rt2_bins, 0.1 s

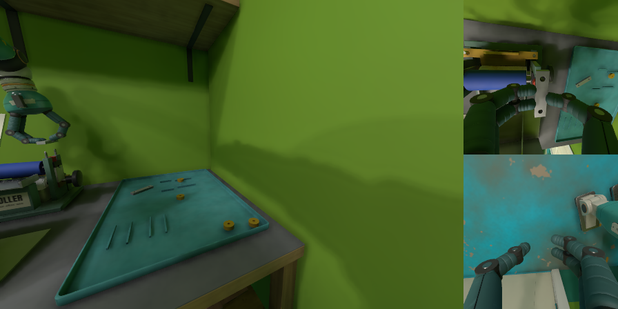R -83 -337 347, 0 0 -100, 34 94 0, 33, tips 0 -26 146, 12 24 147, -12 24 147. L 94 802 992, 18 -5 -98, 95 -27 19, 12, tips 0 16 129, 12 -14 131, -12 -14 131. Base. Head 46 11. Camera 170 67 1046, 68 70 -19, 72 -70 0

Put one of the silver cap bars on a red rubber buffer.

0 128 128 128 128 128 128 188 128 128 128 128 128 128 128 128 128 128 127 126 128 128 128 255 128 128 128 128 128 128 128 128 128 128 128 128 128 128
